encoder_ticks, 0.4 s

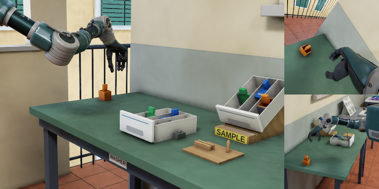R joints 56 13 -60 86 39 -70 14, 603 103 170, 8 -7 -99, 72 69 1, 45, tips 15 17 124, 24 77 125, 7 77 126, -10 40 66, -21 39 60. Torso joints 809. Base. Camera 280 -1535 395, 26 95 -20, 97 -26 2
2687,2194,1367,3024,2495,1246,2207,45,15,17,124,24,77,125,7,77,126,-10,40,66,-21,39,60,809,0,0,2048

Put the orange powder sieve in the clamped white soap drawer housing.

2708,2168,1354,2961,2638,1303,1976,46,15,17,124,24,77,125,7,77,126,-10,40,66,-21,39,60,809,0,0,2048
